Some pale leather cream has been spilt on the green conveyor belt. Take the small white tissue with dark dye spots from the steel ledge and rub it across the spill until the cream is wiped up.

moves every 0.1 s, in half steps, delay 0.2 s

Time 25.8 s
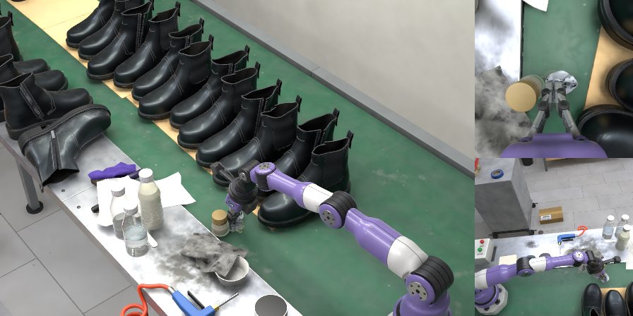C541 R484849597475594523568500574001

R514500479
R518498471500498500500
R517500469
R513500472499498498500
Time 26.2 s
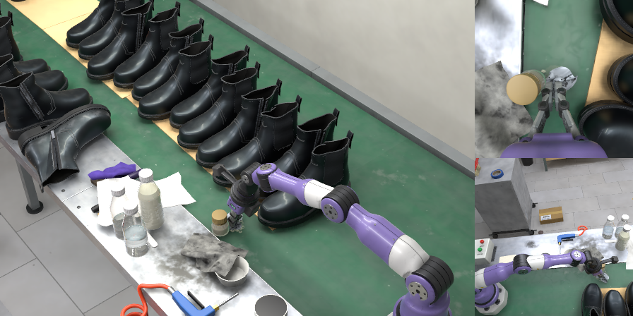C541 R486849594475594523567500574001

R508500481499498498500
R503500498
R498500514500502500500
R491500527
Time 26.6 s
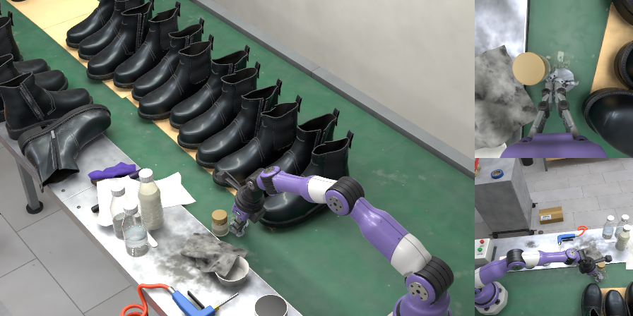C541 R488849590475594522566500575001

R485500532500502500500
R481500530500502500500
R480500523
R489500511
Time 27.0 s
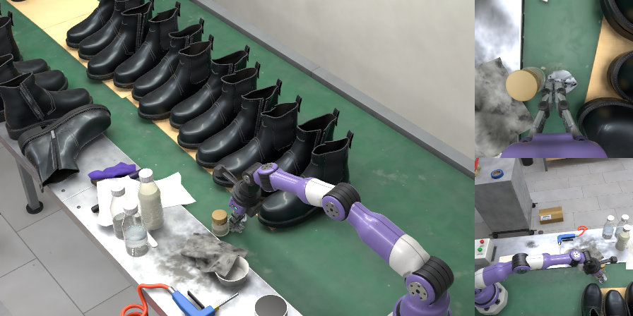C541 R485849596475594523567500574001

hold
R504500492
R512500480
R518500471500498500500
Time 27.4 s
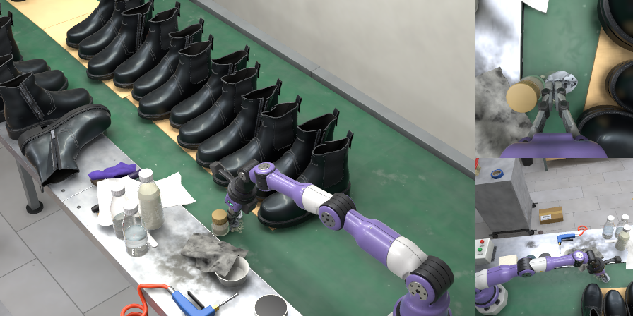C541 R484849597475594523568500574001

R518500468
R513500472500498500500
R508500481500498500500
R503500498
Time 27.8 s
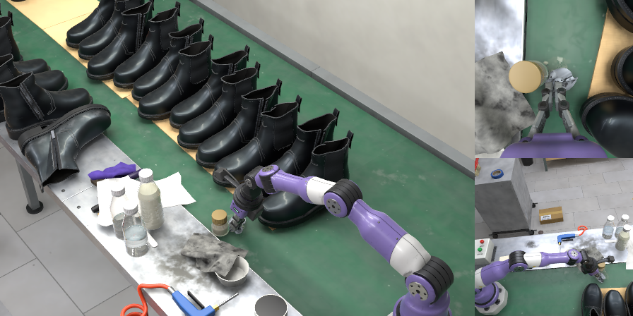C541 R488849591475594523567500575001

R498500514499502498500
R491500527
R485500532500502500500
R482500529
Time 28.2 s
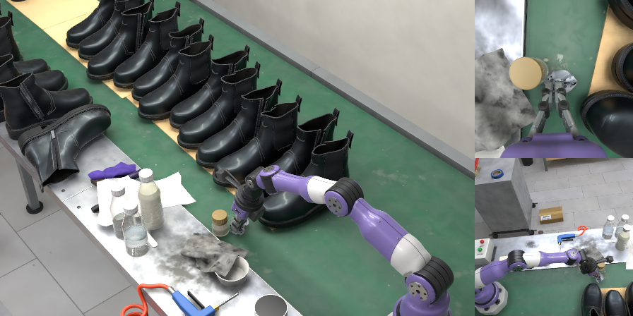C541 R487849593475594523567500574001

R480500523
R484498515501502502500
R492496509
R495498504501500502500
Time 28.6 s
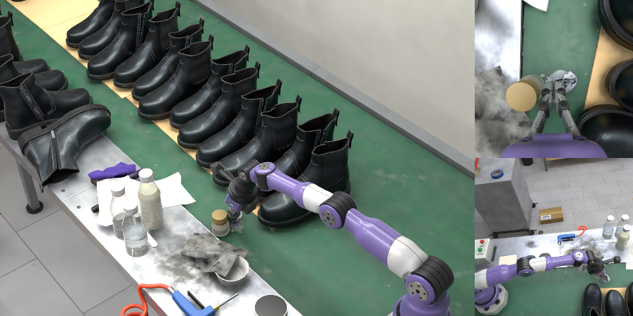C541 R484848598475594523568500574001

hold
hold
hold
R503500495
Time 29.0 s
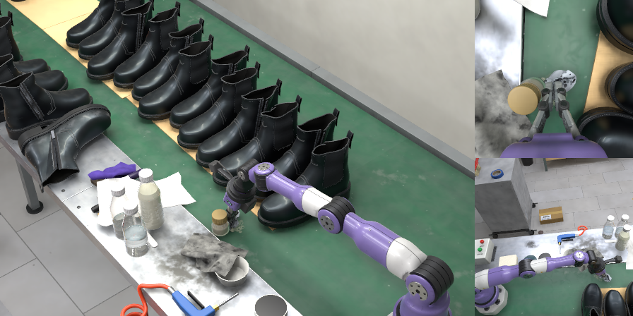C541 R483848598475594523568500574001

R507500487499498498500
R511500479
R517500476
R520498480
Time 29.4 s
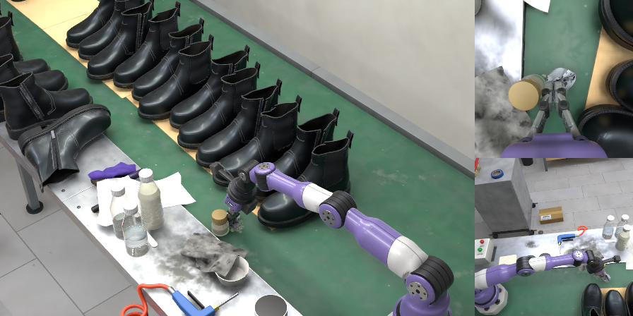C541 R485848596475594523567500574001

R514500486
R506500495
R501500504
R496500511
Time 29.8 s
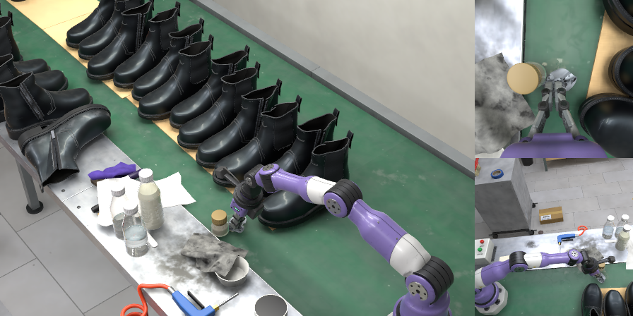C541 R487848593475594523567500574001

R493500513500502500500
R493500511
R495500507
R498500497
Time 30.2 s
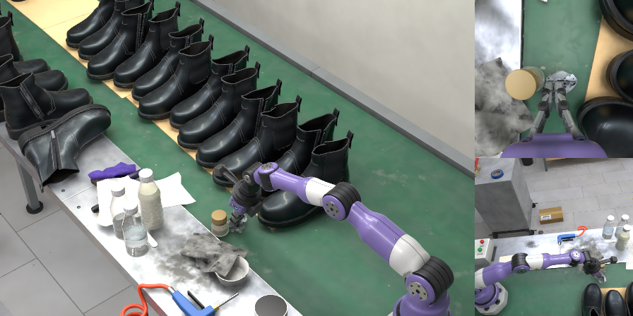C541 R486848595475594523568500574001

R503500488500498500500
R508500481
R513500477500498500500
R512500480
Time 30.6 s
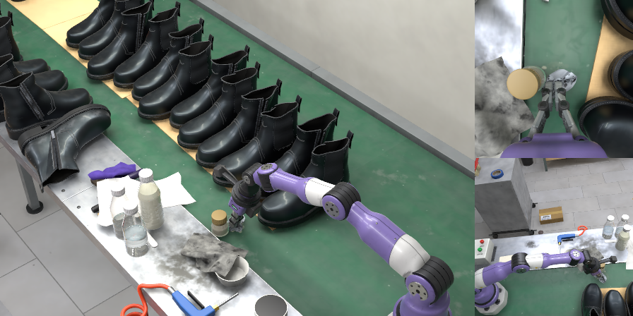C541 R487848593475594523567500574001

R510500487
R506500498
R502500506
R497500512500502500500
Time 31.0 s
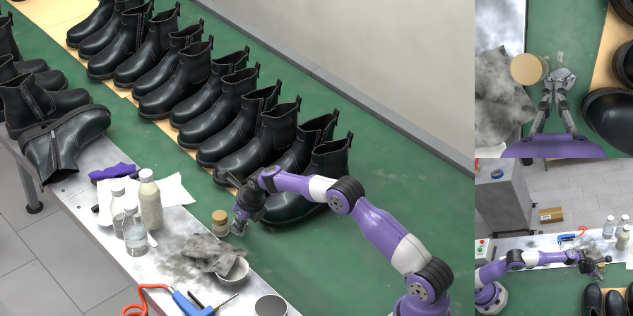C541 R489848590475594523567500575001

R492500516
R493500513
R493500508
R498500497
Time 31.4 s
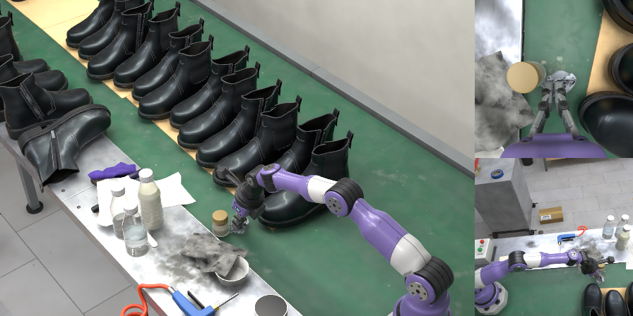C541 R488848593475594523567500574001

R501500489500498500500
R505500481
R507500477500498500500
R510500480500498500500
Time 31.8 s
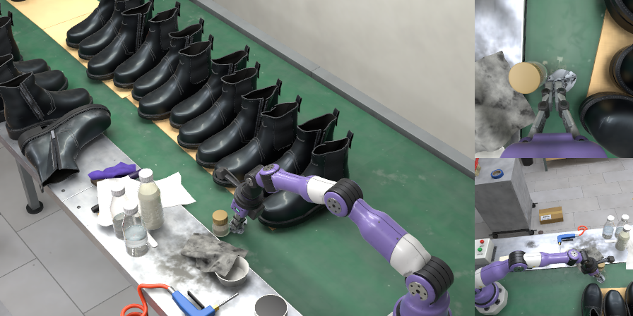C541 R488848591475594523567500575001

R509500485
R506500495
R502500506
R500500516500502500500
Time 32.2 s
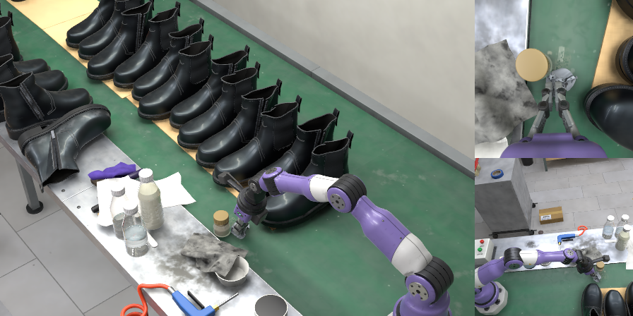C541 R490848588475594522566500575001

R498500520500504500500
R495500517
R495500509
R496502498
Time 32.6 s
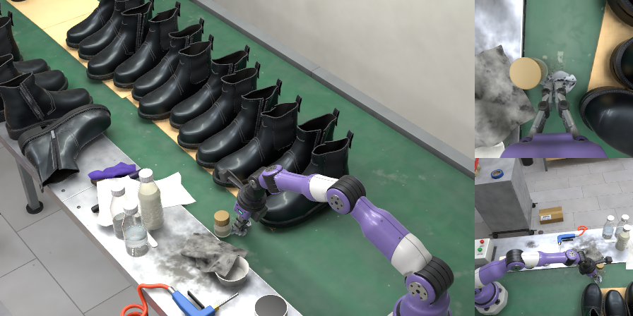C541 R489848591475594523567500574001

R499500488500498500500
R501498482500496500500
R505500478
R507500479500498500500
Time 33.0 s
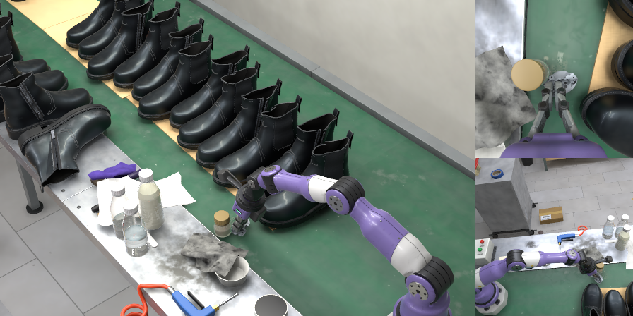C541 R489848589475594522566500575001

R507500487
R506500498
R506500508499502498500
R504500512
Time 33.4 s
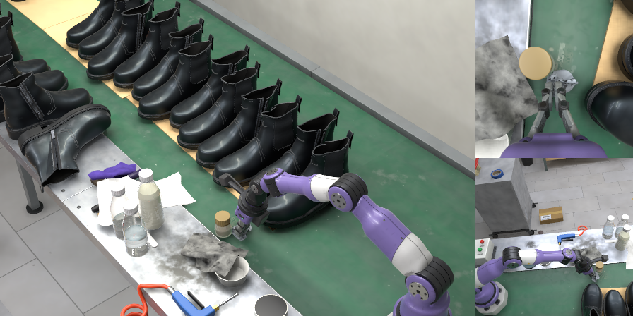C541 R490848587474594522565500576001

R501500512500502500500
R500502497
R498500481500498500500
R498500484
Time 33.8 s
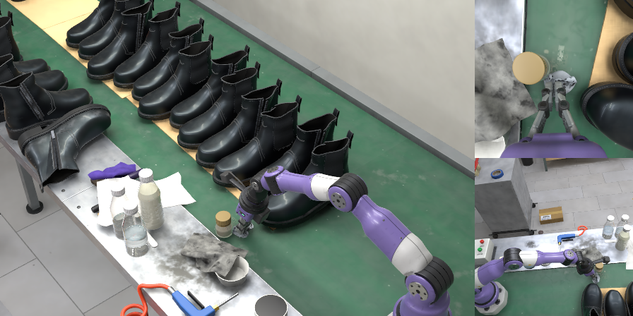C541 R491848588475594522566500575001

R501500494500498500500
hold
hold
R504500502500502500500
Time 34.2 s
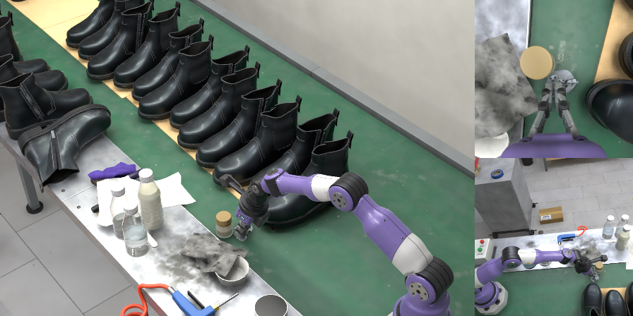C541 R491848586474594522565500576001

R508500507
R507500512500502500500
R504500515500504500500
R500500510
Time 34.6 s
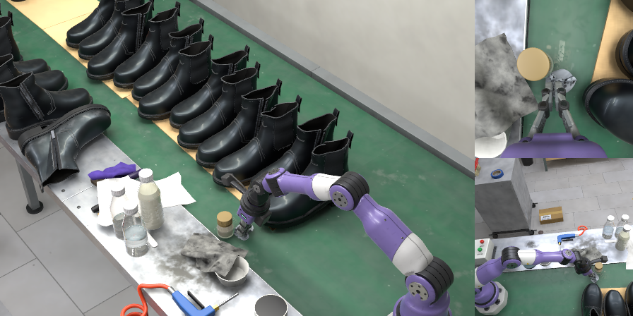C541 R492848587475594522566500575001

R498500501500500500500
R499500488500498500500
R498500478500496500500
R500500480500496500500
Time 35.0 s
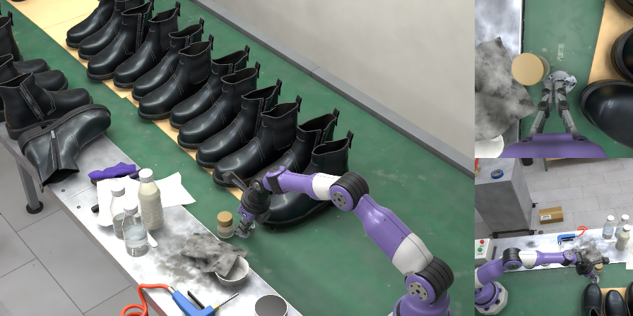C541 R492848587475594522567500575001

R502500486
R505500496
R505500506500502500500
R504500515
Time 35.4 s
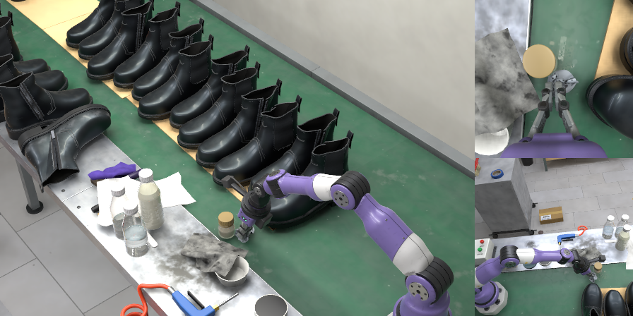C541 R492848584474594522565500576001

R501500517500504500500
R500500510
R498500501500500500500
R498500491500498500500
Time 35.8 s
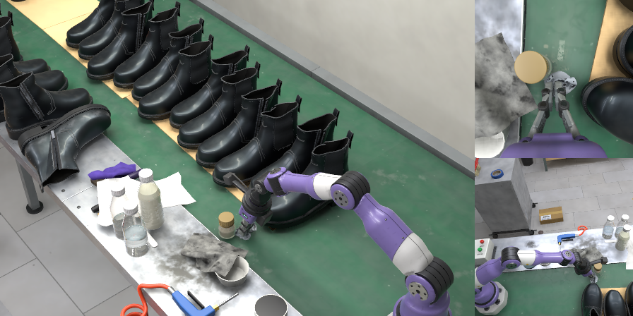C541 R492848587475594523567500574001

R498500481500496500500
R500500480500496500500
R502500483
R505500493
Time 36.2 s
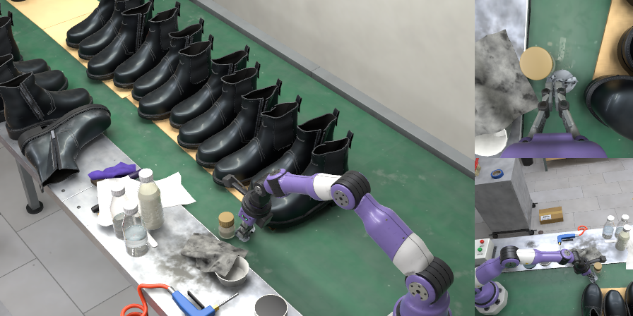C541 R492848584474594522565500576001

R504500505
R503500513499502498500
R500500516
R499500508500502500500
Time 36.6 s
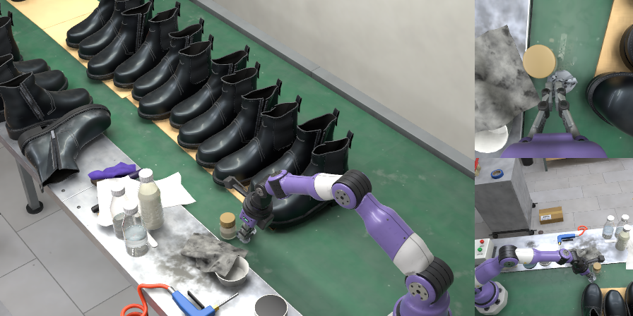C541 R493848585475594522565500576001

R500500497
R500500490500498500500
R500500484
R502500483500498500500
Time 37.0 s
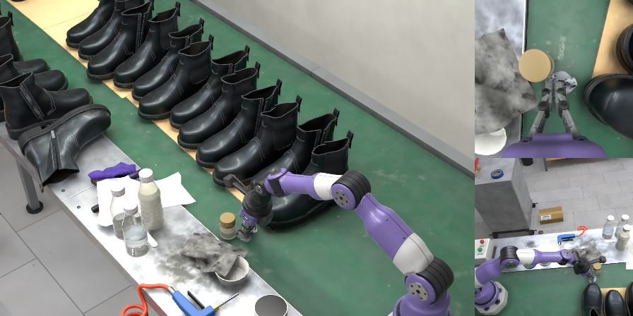C541 R493848585475594522566500575001

R502500486
R501500492500498500500
hold
hold
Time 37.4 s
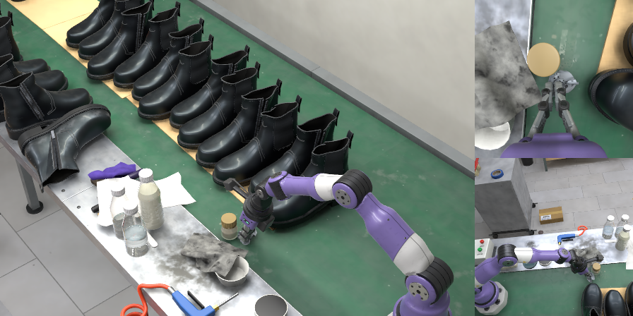C541 R493848582474594522565500576001

R500500500500500500514
R500500500500500500510
hold
hold
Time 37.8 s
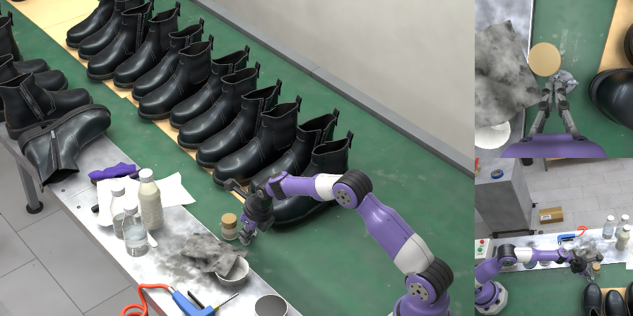C541 R493848582474594522564500576001

hold
hold
hold
hold
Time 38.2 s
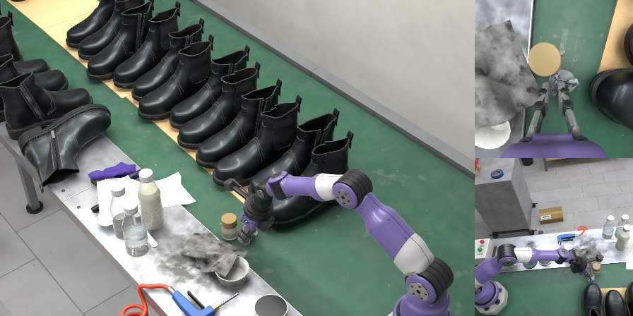C541 R493848582474594522564500576012

hold
hold
hold
hold
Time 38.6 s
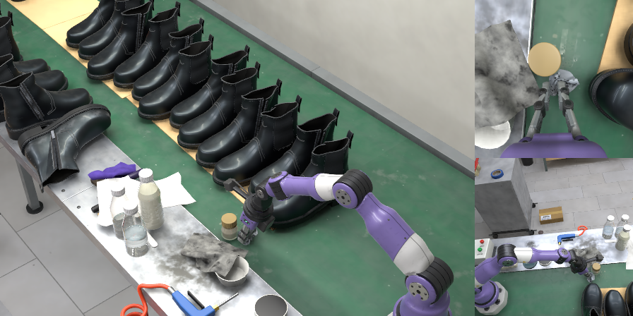C541 R493848582474594522564500576012

hold
hold
hold
hold
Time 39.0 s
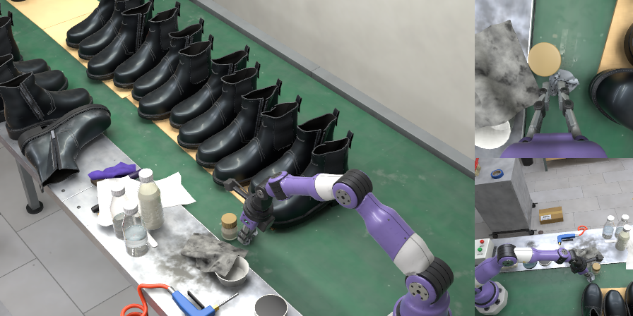C541 R493848582474594522564500576012

hold
hold
hold
hold
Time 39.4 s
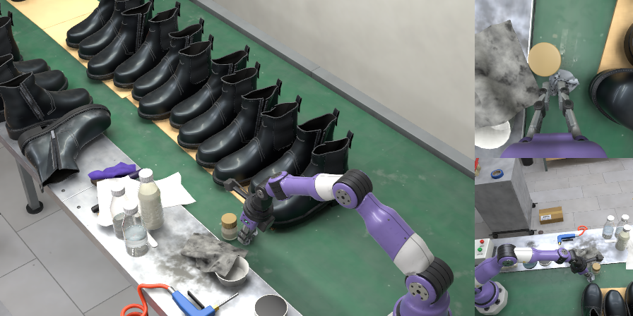C541 R493848582474594522564500576012

hold
hold
hold
hold
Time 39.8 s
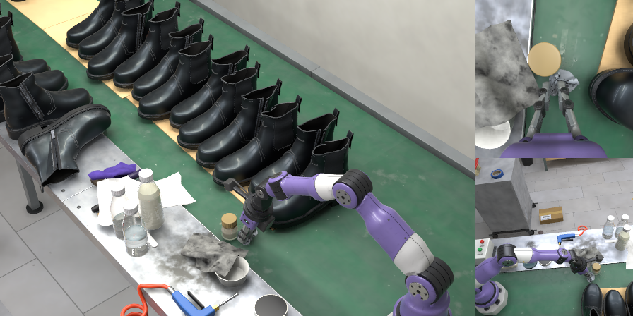C541 R493848582474594522564500576012

hold
hold
hold
hold
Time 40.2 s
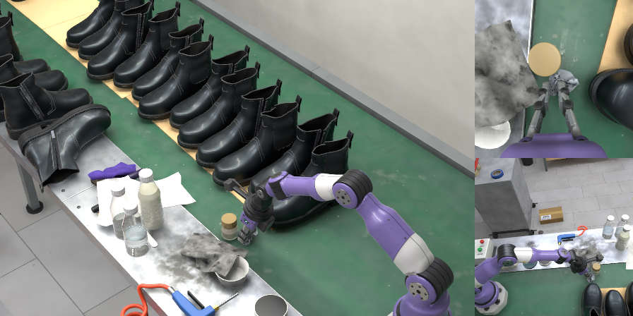C541 R493848582474594522564500576012

hold
hold
hold
hold
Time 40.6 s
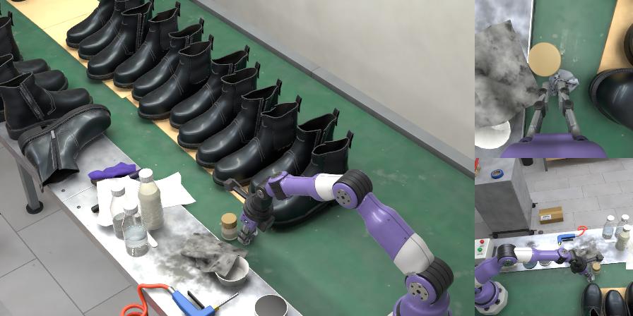C541 R493848582474594522564500576012

hold
hold
hold
hold
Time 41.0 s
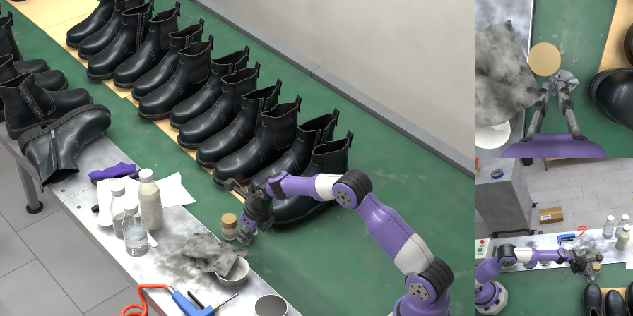C541 R493848582474594522564500576012

hold
hold
hold
hold
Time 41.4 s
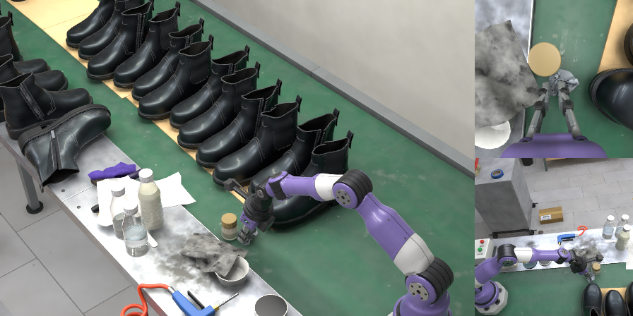C541 R493848582474594522564500576012

hold
hold
hold
hold
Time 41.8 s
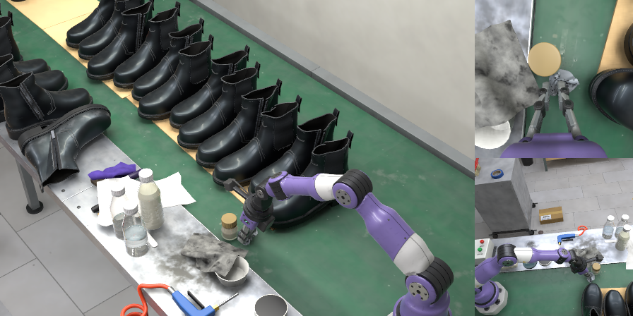C541 R493848582474594522564500576012

hold
hold
hold
hold
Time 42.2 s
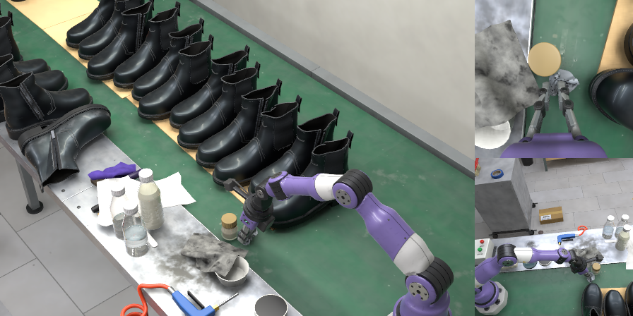C541 R493848582474594522564500576012

hold
hold
R500498500500500500504
R502490499501500502500
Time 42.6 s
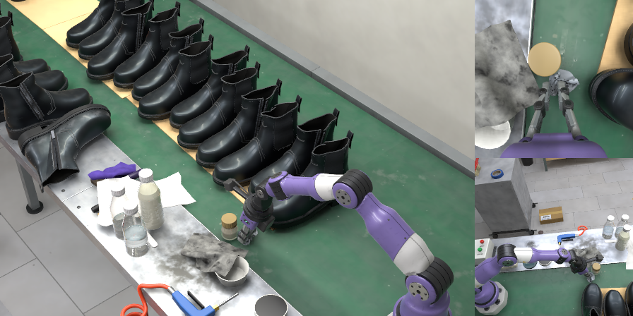C541 R493848582474594522564500576012

R502478499502500503500
R502458499505500506500
R502444499509500511517
R492448503513500513500
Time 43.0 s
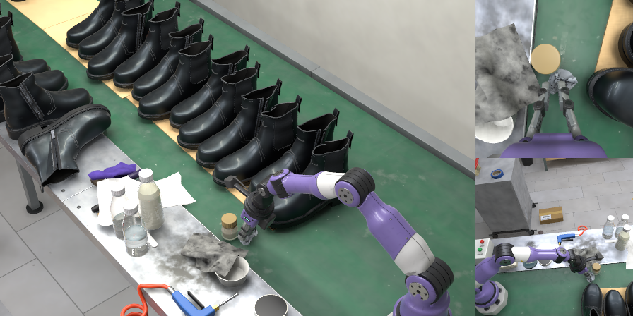C541 R493843581471593524564500576016

R483458508515498516525
R474470513515498519500
R468482515515498519519
R471490512512498516500
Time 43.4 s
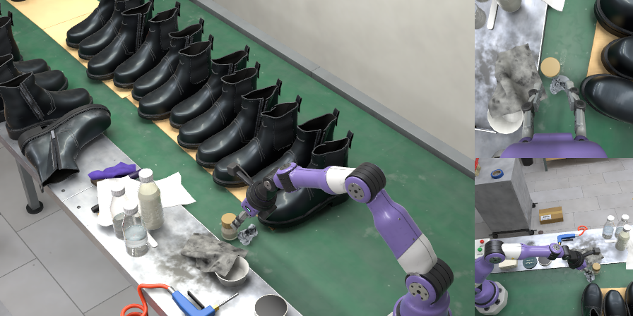C541 R490833583460586533564500577051

R483494508509498511500
R492498503
R498500501501500502500
hold
